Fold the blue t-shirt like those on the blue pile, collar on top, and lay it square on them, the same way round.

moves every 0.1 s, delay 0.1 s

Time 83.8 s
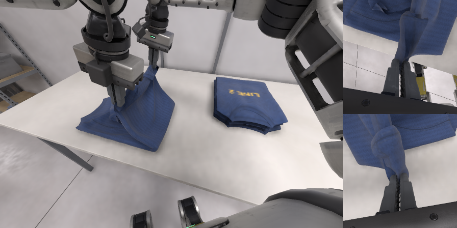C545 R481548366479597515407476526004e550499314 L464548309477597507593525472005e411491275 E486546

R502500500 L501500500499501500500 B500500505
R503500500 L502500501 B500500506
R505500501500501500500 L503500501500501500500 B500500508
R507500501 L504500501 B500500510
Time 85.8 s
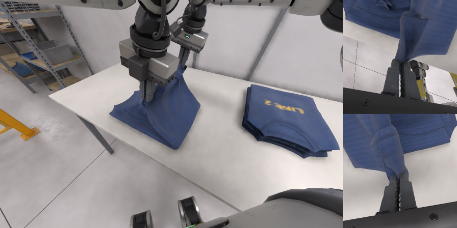C545 R512548367483597519414476546004e576497309 L484548314479597512585524453005e428491282 E486546

R524500498500504500500 L515499503500505500500 B500500524
R524500497500504500500 L515500502500505500500 B500500524
R524500497500505500500 L515500502500505500500 B500500523
R524500497500505500500 L516500502500505500500 B500500523
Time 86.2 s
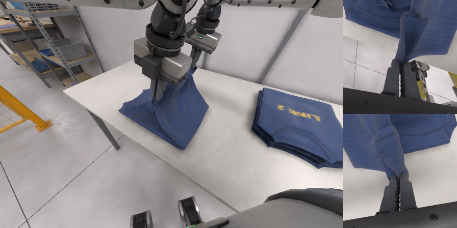C545 R522548366484597521418476551004e584497305 L491548315480597513581524447005e434492283 E486546

R523500496500504500500 L516500501500505500500 B500500522
R522500496500504500500 L515500501500504500500 B500500521
R522500496500504500500 L514500501500504500500 B500500520
R521500496500504500500 L514500501500504500500 B500500519
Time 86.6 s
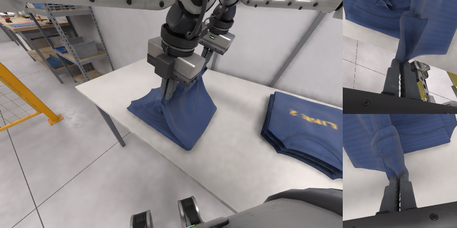C545 R532548364486597521421476557004e591498301 L497548316480597514577524441005e440493284 E486546

R520500496500504500500e513499490 L513500500500504499500 B500500517
R518500495500504500500 L512500500500504500500 B500500516
R517500495500504500500 L511500500500504500500 B500500515
R516500496500503500500 L511500500500503500500 B500500513
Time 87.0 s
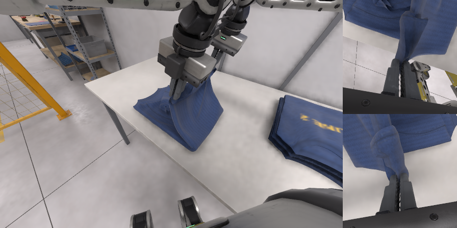C545 R540548362487597522425476561004e597499297 L503548316482597515574524437005e444493285 E486546

R515500496500503500500 L510500500500503500500 B500500511
R513500496500503500500 L509500499500503500500 B500500510
R511500497500502500500 L507500499 B500500508
R509500497500501500500 L506500500500502500500 B500500506
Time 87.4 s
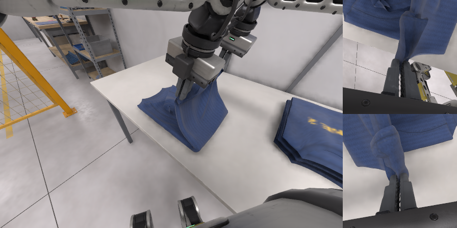C545 R546548360488597523427476564004e601500294 L506548316482597516572524434005e447494285 E486546

R508500497500501500500 L506500500500502500500 B500500504
R507500498500502500500 L505500499 B500500503
R505500499 L503500500500501500500
R503499499 L502500500
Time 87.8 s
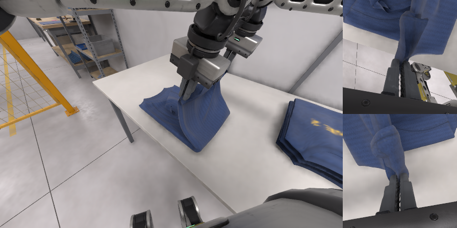C545 R549548359488597523429476566004e603501293 L508548316482597517570524433005e449494285 E486546

R503499499 L502500500
hold
R501500500
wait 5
R495501505 L495501505
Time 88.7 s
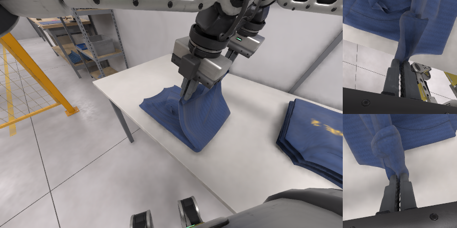C545 R550548359488597523429476566004e604502292 L509548316482597517570524433005e450494285 E486546

R490502509501500499500 L490502510
R487503513501500498500 L486503513
R486504514501500498500 L485503515500500499500
R484505516502500499500 L484505516499501499500
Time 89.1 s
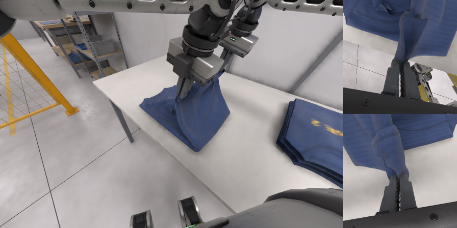C545 R546549363490597523428477566004e598500297 L505549320483597516570524433005e446495286 E486546

R483506518502500499500 L482507517
R482509519502501498500 L481509519
R481512519501501498500 L480511520500500499500
R480516520 L479516520
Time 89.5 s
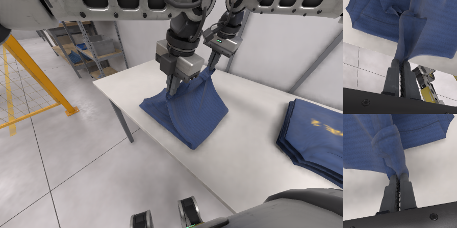C545 R538553371493597525428478566004e588499304 L497552328484597516570523432005e440499287 E486546

R478519521500500499500 L478520521499500499500
R478523521500500498500 L479524520
R479526520 L479525520499500499500
R481528519499500499500 L480527519499500499500
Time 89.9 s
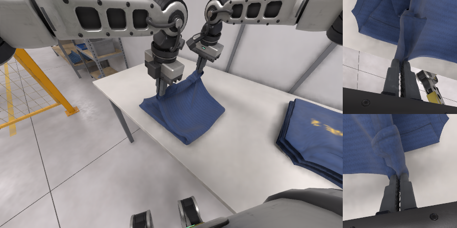C545 R529562380495597524428480566004e576504312 L488562337485598514570521432005e435505289 E486546

R482528518 L482528518499500498500
R483528516500500499500 L484528516
R486527514500500499500 L485527514499500499500
R488525512499500499500 L487525512499500499500
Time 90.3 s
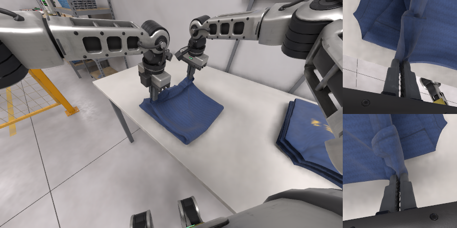C545 R521574387497597522428482567004e564512317 L480574344487598513570518431005e432513291 E486546

R489523511499500499500 L489523510499500498500
R491520509500500498500 L491521508499500499500
R493518507500501499500 L493519507499500499500
R495516506499501499500 L495515505499501499500
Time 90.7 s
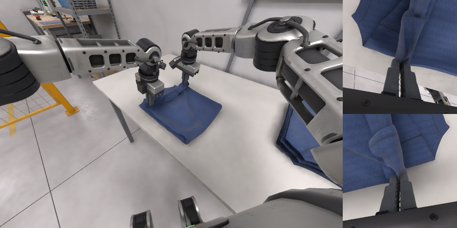C545 R517584392499598521428485567004e554519320 L475584349489599511571515431005e432519292 E486546

R495513505499500499500 L495513504499500499500
R495511504 L496512504499500499500
R497510503500500499500 L497510503499500499500
R498509503 L498508502
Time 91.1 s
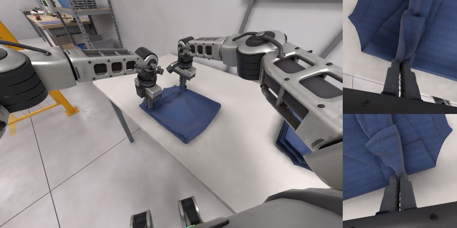C545 R515589394500598519428486568004e548524320 L474589351490599509571513431005e432523293 E486546

R498507502499500499500 L498507502
R499504501
hold
L500500500500500499500
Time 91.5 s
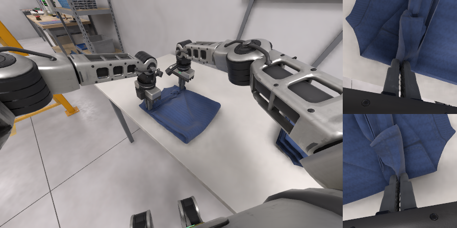C545 R514592394501598518428488568004e545527320 L473592351491599509571513431005e432524293 E486546

hold
R500500501500500500514 L499501500499500500514
R499500502500500500504 L499500501500500501503
R498500502501500501492 L499500501500500501503
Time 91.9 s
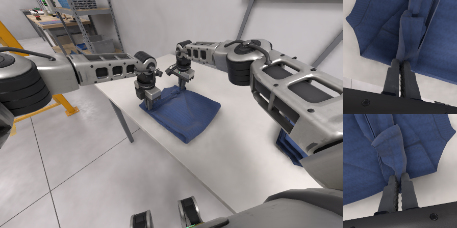C545 R514592394501598518428488568018e544527320 L473592351491599508571512431019e432524293 E486546

R497500502 L498499502
R498500503501500501510 L497500503501500500508
R497500502 L497500503
R496499503501500501509 L496500503501500501509
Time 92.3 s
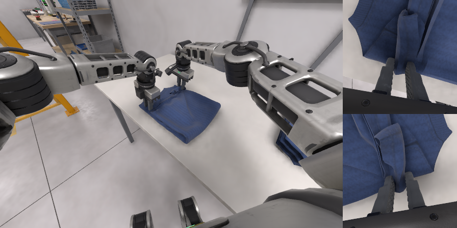C545 R513592395500598520428486568019e543528320 L472592352491599509571513431019e432524293 E486546

R496500503 L496499504501500502500
R496500504501499501508 L496499504501500502507
R496500504501499501500 L496499504502500501500
R495499504502500501508 L496499504502500501508
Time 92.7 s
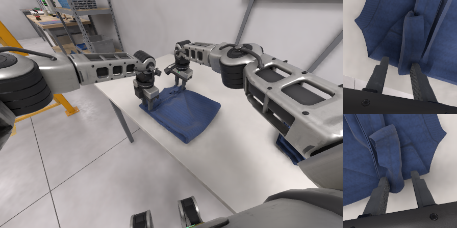C545 R512591397498598521428484567036e540529319 L470591354488599511571516431035e432524293 E486546

R495498505502500502500 L495498505502500502500
R495496505502500502506 L496496505502500502507
R496494505502500502500 L496494505
R496491505 L495492504501500501500
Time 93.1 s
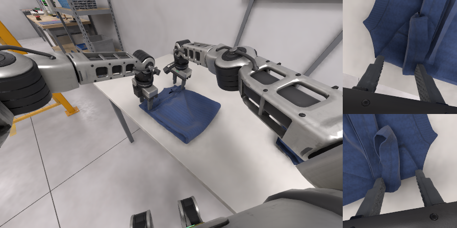C545 R509590399496597523428481567050e538530319 L468590356486598514570519431050e432523293 E486546

R497488504501499501500 L497489503501500502500
R497487501501499501504 L498486501501500501504
R502483499 L501482499501500501500
R505480496500500500503 L504480496
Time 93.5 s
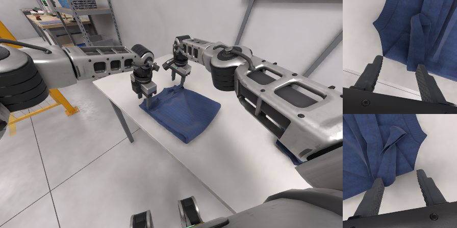C545 R508585400494597525428478566054e539526319 L467585357485598515570521432054e432519292 E486546

R509477491 L509478492499500499500
R513476487498501499500 L513477487498500498504
R518476483497501498500 L518477483498500498500
R520478480497500497504e530473495 L521478480497500498500
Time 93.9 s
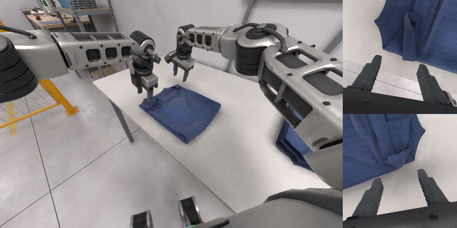C545 R513575396495597524428480567057e552516319 L472575353486598514570520431058e431514291 E486546

R523480478497500497500 L523480478497500497500
R524483476497501497500 L525483476497500497504
R525487475496501498500 L525486476497500497500
R526491475494500500503 L525491476497500497500
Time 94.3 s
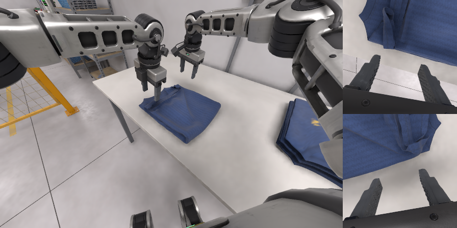C545 R523567386500598520428486568061e566506315 L482567343490599510571514431062e433509290 E486546

R525494477494500501500 L524494477497500497500
R523496477494500500500 L523496477497500498503e507493499
R522498478495500500500 L522498479498500498500
R521499480495500500500 L520499481498500498500
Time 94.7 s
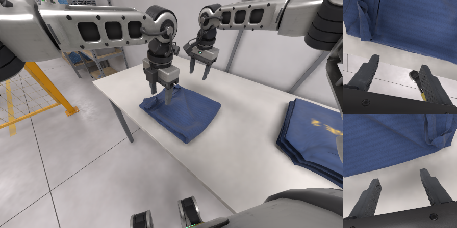C545 R533564375499599512428491569064e579503311 L492564333493600506571509430065e435507290 E486546

R519500483495501500500 L518500482498500498500
R515500485496500500505 L515500485498500498500
R509500491 L509500491
R503500497499500500497
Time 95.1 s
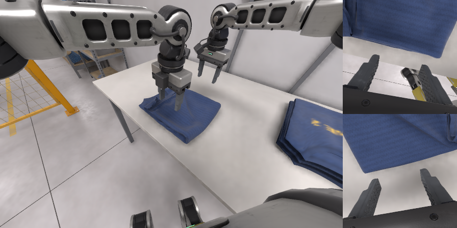C545 R541564368499600507428495569069e585503307 L499564326496600504571505430065e437506290 E486546

hold
hold
hold
hold
R506503495501500501500 L507503495501500501500
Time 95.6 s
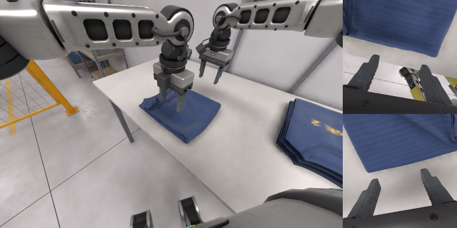C545 R541564368499600506428495570066e585503307 L499564325496600503571505430065e437506290 E486546

R511505489501500502500 L514505489501500501503
R516507485501500502503 L519507484502500502500
R516509483501500502496 L520509483502500502495
R516511482502500503500 L520511483502500502500
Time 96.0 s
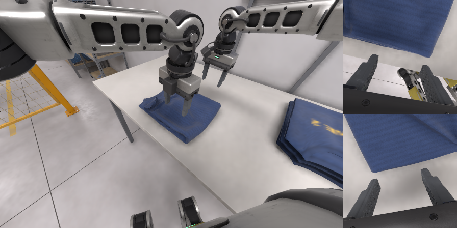C545 R546567363497600508428492569069e595505302 L505567320494600506571508430068e443506290 E486546

R516513483502500504491 L520513484502500503494
R515516484502500503500e524515484 L519516485503500503500
R513518486502500503491e521518486 L517518486503500502500
R511519488501500503500e518515486 L514519488502500502500
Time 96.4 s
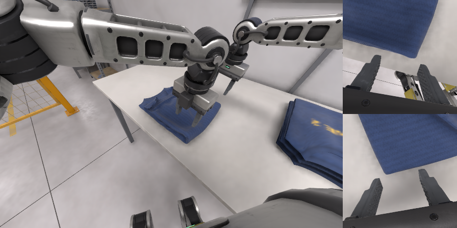C545 R553573356492599511429486569058e605512295 L514573313490599509571513431060e451507290 E486546

R510520490501500503500e514512488 L511520490502500502497
R507521492502500503500e511510490 L508520492502500502500
R505520494502500503500e509511492 L506520494502500502500
R503518496501500502500e506510495 L505519496502501502500
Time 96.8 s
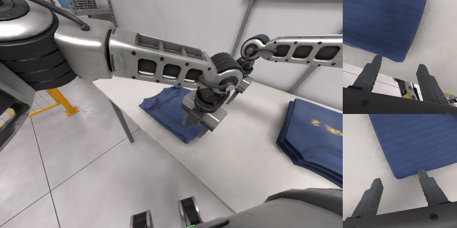C545 R556582352487598514430481569058e611517290 L518582309487598512570518431057e457511290 E486546

R503515498501500502503e505511496 L503515498
R501509499e503509498 L501508499501500501500
R501503500500500500495 L500503500501499500503
L500500500500500500500
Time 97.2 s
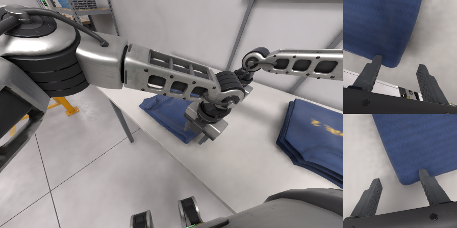C545 R557587351485598515430479568061e612520289 L519587308485598514570521432057e459512290 E486546

L500500500500500500495
L500500500500500500500
hold
hold
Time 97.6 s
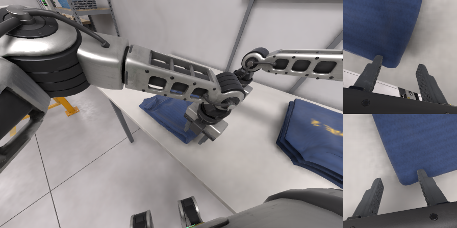C545 R557587351485598514430479568056e612520289 L519587308485598515570521432055e459512290 E486546

R499502500500500500503 L500502501
R499505501500500500497 L499505501500500500497
R499508501 L499507501500500500507
R499509501500500500496 L498508501
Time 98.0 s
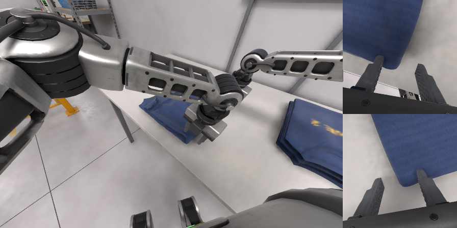C545 R557589351485598514430479568053e611520290 L519589309485598514570521432052e459513291 E486546

R498509501 L498509502
R498509502 L498510502500500500496
R499510502 L498510502
R499510502500500500496 L498510502
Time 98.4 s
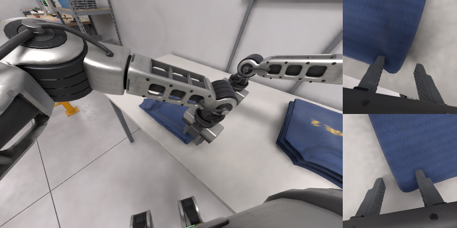C545 R556593352485598514430479568050e610521291 L518593309485598514570521432048e459515291 E486546

R498509502 L498509502
R498508501 L498508502500500500496
R499507501 L499507501
R499506501500500500494 L499506501500500500496
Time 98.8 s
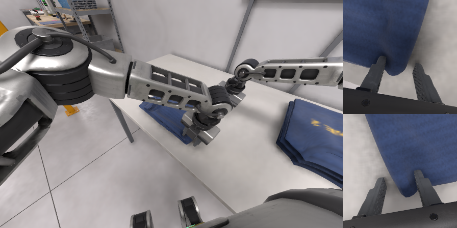C545 R556597353485598514430479569046e609522293 L517597310485598514570521432044e459517291 E486546

R499504501 L499504501
R499501501500500500496 L499502501500500500495
R499500501 L499500501
R499500501500500500495 L499500501500500500496
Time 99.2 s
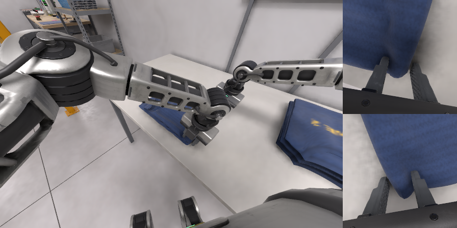C545 R555597353485598514430479568036e609522293 L517597311485598515570521432036e458518292 E486546

R499500501 L499500501
R499500501500500500495 L499500501500500500494
R499500501 L499500501
R499500501500500500495 L499500501499500500496
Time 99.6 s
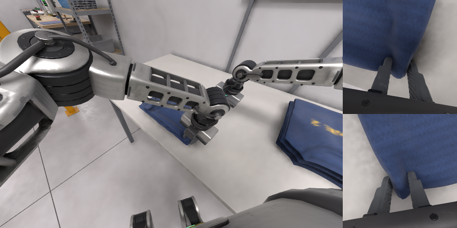C545 R555597353485598514430479568027e609522294 L516597311485598515570521432026e458518292 E486546

R499500501
R499500501500500500495 L499501501500500500495
R499500501
R499501501500500500495 L499500501500500500495
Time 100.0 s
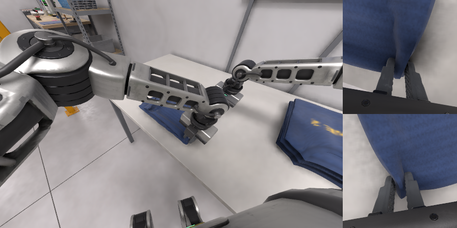C545 R554597354485598515430479568017e608522294 L516597311485598514570521431018e458518292 E486546

R499501501 L498500501
R499500502500500500496 L498500502500500500496
hold
R499501501500500500496 L499501501500500500496
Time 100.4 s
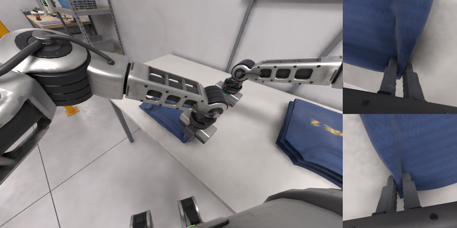C545 R554597354485598515430479568011e608522295 L516597312485598514570521431011e457518292 E486546

R499501501 L499501501
R499502501 L499501501
L498501502
R499503501
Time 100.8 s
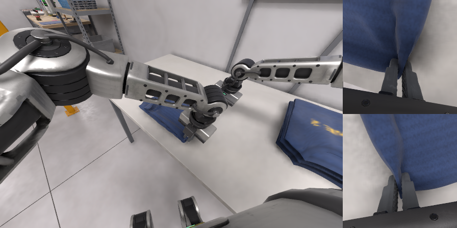C545 R553596355485598515430479568008e607522295 L515597312485598515570521431009e457517292 E486546

hold
hold
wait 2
R499498501 L499497501
R498494501 L498493502
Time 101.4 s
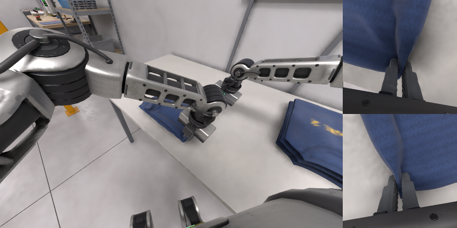C545 R553596355485598515430479568008e607521295 L515596313485598515570521431008e457517292 E486546

R498491502 L497490503
R498488503501500501500 L497487503501500501500
R497486503 L497485503
R497485503 L497485503
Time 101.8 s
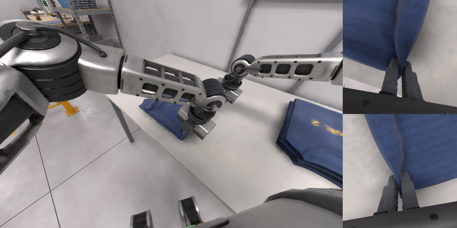C545 R552592356484598515430478568008e607520295 L514591314484598515569522431008e455514291 E486546

R496483503501500501500e498493501 L496484503
R496482504e498490500 L496482504501500501500
R496481504e498494501 L496481504
R496480505501500501500e498495501 L496480505501500501500
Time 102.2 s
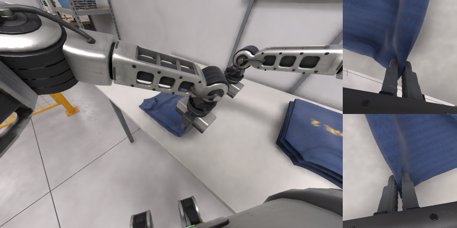C545 R551584357483597516430477568008e607517295 L512584315484597516569523432008e453510291 E486546

R495479505 L495477505501500501500
R494476506501500501500 L494476506501500502500
R493474507502500502500 L493474507502500502500
R493473507502500502500 L492472508502500502500
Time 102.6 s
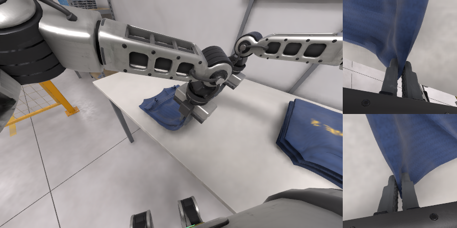C545 R548575360482597518431475568008e605514296 L510574318482597518569525432008e452504289 E486546

R492471508502500502500 L492471507502500502500
R491471508502500502500 L491470508502500502500
R491470508502500502500 L491469509502500502500
R491469509502500502500 L490468509502500503500
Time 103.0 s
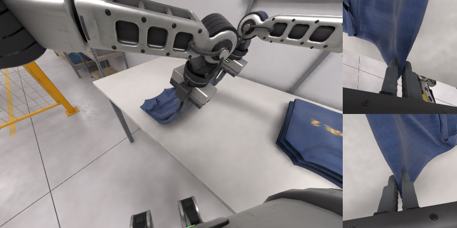C545 R545562363479596521432470567008e603511297 L506561321479596521568529433008e449498287 E486546

R490468510503500503500 L490468509502499503500
R490469510503500503500e491487503 L490468510503499503500
R490469509503500503500 L489468510503500503500
R490468510503500503500 L489468510503500504500
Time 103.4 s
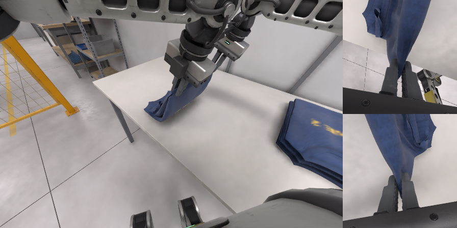C545 R541549367475594524433465566008e599506299 L502547325475594524567534434008e449492284 E486546

R490468510504500503500 L489468510503500504500
R491469509504500503500 L490468510503500503500
R491469509503501503500 L490468510504501503500
R491468509503501503500 L491468509504501504500
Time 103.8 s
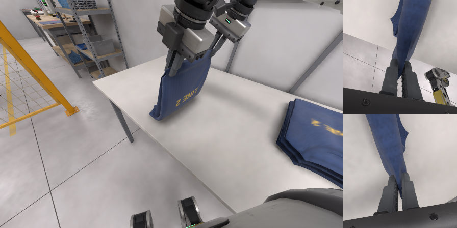C545 R536535371471591529435459564008e595501300 L497533330471592528565540436008e449487281 E486546

R491469507503501503500 L490468508503501504500
R492470505504502504500 L490469507503502503500
R491470502504502504500 L488470506503502503500
R491471500503502503500 L487471504504502503500
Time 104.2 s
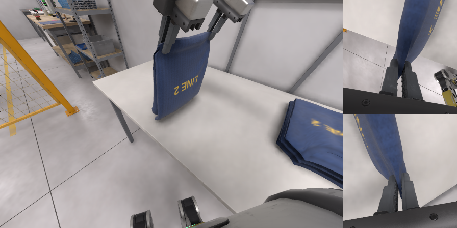C545 R533521374467588534439453563008e591497301 L493519333468589533562546436008e450483278 E486546

R491474497503503502500 L485473502504503503500e493485488
R490475493504505503500 L482475501503505503500e489482484
R489477489504507503500e500487491 L480477498503507503500e483483485
R488479486503508503500 L479479496503508503500
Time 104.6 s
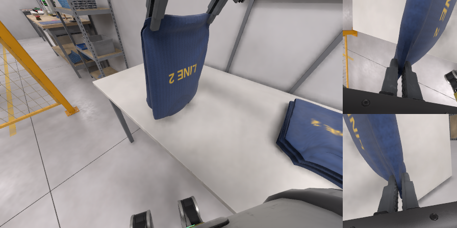C545 R528510372466585540444447564008e589492299 L486508334466585539556552435008e445476272 E486546

R487482482503508502500 L477482495503508503500
R487485480503507502500 L476484494503507502500
R486486477503507502500 L475486491503507502500
R485488475503508503500 L475488490503508502500
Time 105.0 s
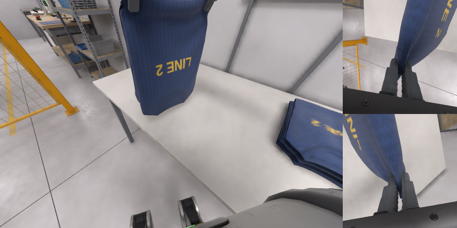C545 R523503364468582548454443568008e590488295 L476500332468582547546557432008e433472267 E486546

R484491473502509502500 L475491489503509502500
R484493473502509501500 L475492488502509501500
R483494472502509501500 L476494488502509501500
R484495471502509501500 L477496487502509501500
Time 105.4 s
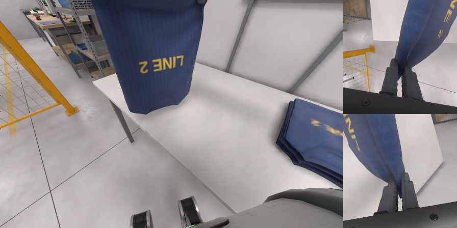C545 R516499353473579555464439571007e589483291 L465497327473580554536560429008e418472261 E486546

R485496472501509501500 L478497487501508501500
R485497473501508501500e490484490 L478497488501508501500
R485498474501507501500 L480498489501508501500
R486498475501507501500 L481498489501507501500
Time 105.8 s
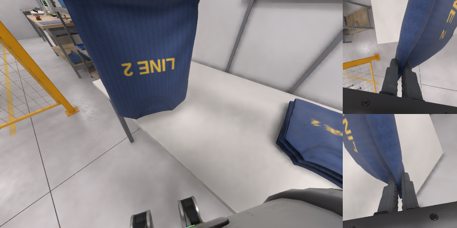C545 R509497340479578560474437573007e585476287 L455495322480578559525563426008e405475254 E486546

R487499477501507500500 L483499489501506501500
R489499480501506500500 L485499491501505500500
R493499488 L491499495501503500500
hold
